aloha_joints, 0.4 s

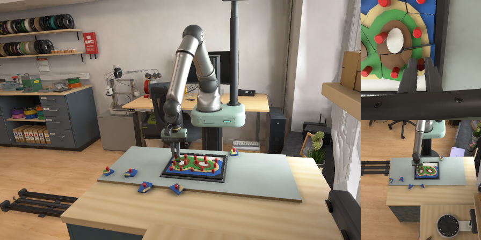R joints 6 39 -8 110 10 31 -24, 515 -99 60, 0 0 -100, 6 -100 0, 10. Torso joints 594. Base. Camera 1441 170 544, -92 -24 -31, -23 97 -6
[0.100, 0.688, -0.135, 1.926, 0.177, 0.536, -0.419, 0.09, 0.594, 0.000, 0.000, 0.000]

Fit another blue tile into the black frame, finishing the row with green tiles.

[0.104, 0.707, -0.130, 1.925, 0.180, 0.516, -0.421, 0.00, 0.594, 0.000, 0.000, 0.000]
